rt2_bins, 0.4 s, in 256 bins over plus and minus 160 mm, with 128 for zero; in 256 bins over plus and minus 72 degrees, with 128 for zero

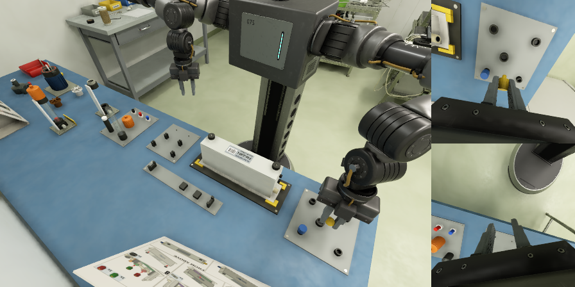R 391 -179 132, 0 0 -100, -65 76 0, 34. L 510 496 88, 14 2 -99, -19 98 0, 19. Base. Camera 854 444 623, -48 -49 -73, -68 73 -4

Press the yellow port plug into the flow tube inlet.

0 128 128 128 128 128 128 176 121 105 127 122 151 167 233 128 128 128
